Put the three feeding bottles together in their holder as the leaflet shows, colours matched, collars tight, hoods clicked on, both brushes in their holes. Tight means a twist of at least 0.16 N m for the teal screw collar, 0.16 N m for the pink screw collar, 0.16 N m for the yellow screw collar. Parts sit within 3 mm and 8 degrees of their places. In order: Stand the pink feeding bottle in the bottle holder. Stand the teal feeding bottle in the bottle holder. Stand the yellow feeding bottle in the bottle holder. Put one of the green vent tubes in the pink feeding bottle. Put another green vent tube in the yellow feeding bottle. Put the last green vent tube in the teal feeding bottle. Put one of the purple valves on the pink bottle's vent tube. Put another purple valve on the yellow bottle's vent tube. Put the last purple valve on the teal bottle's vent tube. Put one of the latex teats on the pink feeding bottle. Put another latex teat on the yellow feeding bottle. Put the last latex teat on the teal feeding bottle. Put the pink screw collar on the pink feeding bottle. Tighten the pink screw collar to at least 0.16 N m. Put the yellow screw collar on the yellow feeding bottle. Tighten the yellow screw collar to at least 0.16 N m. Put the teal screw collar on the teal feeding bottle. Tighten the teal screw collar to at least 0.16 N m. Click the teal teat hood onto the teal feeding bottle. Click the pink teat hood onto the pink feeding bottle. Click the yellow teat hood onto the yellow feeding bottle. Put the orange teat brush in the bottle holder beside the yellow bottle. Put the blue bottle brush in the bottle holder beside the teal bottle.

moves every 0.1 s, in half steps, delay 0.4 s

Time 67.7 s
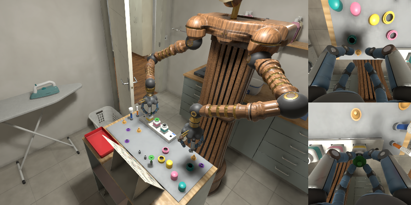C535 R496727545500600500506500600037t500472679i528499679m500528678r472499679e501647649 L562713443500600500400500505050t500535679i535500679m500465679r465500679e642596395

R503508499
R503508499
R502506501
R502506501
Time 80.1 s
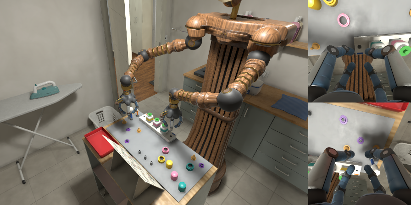C535 R454713527501600499486501599047t500467679i534500679m500533678r467500679e481631628 L539719495499600500401499513047t500534679i534500679m499467679r466500679e593606417

L558478429499508497500
L548478443501506498500
L536484460500506500500
L518492479
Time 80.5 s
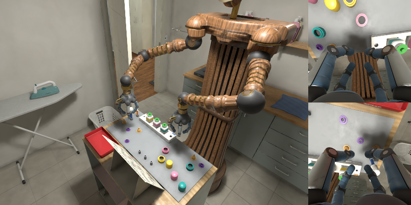C535 R453713528501600499486501599047t500467679i534500679m500533678r467500679e481631628 L554717477499600500402499519047t500534679i534500679m499467679r466500679e614597403

hold
hold
hold
hold
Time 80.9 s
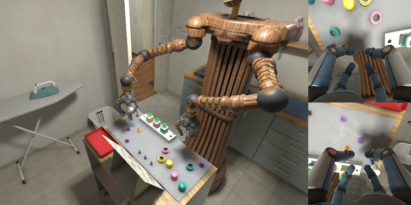C535 R454713528501600499486501599047t500467679i534500679m500533678r467500679e481631628 L563713465499600500403499524047t500534679i534500679m499467679r466500679e625591399

Rm500501501
Rt500494502i510500503m500507502r490500503
Rt500473507i542500507m500528507r458500507
Rt500452506i574500500m500552505r426500500
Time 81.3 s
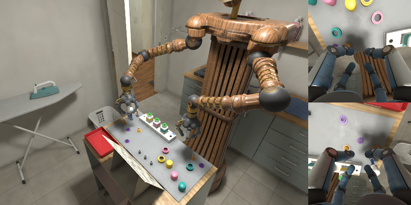C535 R453713528501600499486501599047t500467679i534500679m500533678r467500679e481631628 L562713465500600500403500524047t500534679i534500679m499467679r466500679e625591399

Rt500440500i593500481m500564499r407500481
Rt500452494i572500473m500551494r427500473
Rt500471493
Rt500487496i517500487
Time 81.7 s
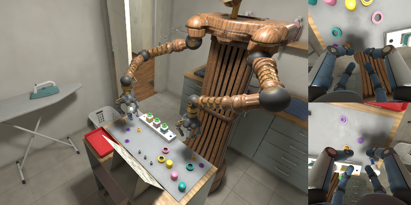C535 R454713528501600500486501599064t500458682i546500683m500542681r454500683e481631628 L563713465500600500403500524047t500534679i534500679m499467679r466500679e625591399

Rt500495498i508500494r493500494
hold
Rt500503500m500500499
Rt500512500m500494499
